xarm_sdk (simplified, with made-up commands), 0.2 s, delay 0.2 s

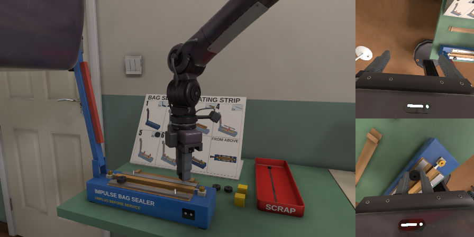R 391 -176 94, 0 0 -100, -72 -69 0, 24. L 494 289 402, 0 0 -100, 0 -100 0, 110. Base. Camera -130 -349 341, 92 33 -18, 34 -94 0
right.set_servo_cartesian([390.8, -176.2, 94.3, 179.8, 0.2, -46.0])
right.set_gripper_position(184)
left.set_servo_cartesian([494.2, 288.8, 401.6, 180.0, 0.1, 0.0])
left.set_gripper_position(850)
base.move(0.0, 0.0, 0.0)

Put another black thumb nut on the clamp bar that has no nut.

right.set_servo_cartesian([390.8, -176.1, 91.2, 179.8, 0.1, -46.0])
right.set_gripper_position(146)
left.set_servo_cartesian([494.4, 288.8, 401.4, 180.0, 0.1, 0.0])
base.move(0.2, -0.1, 0.0)
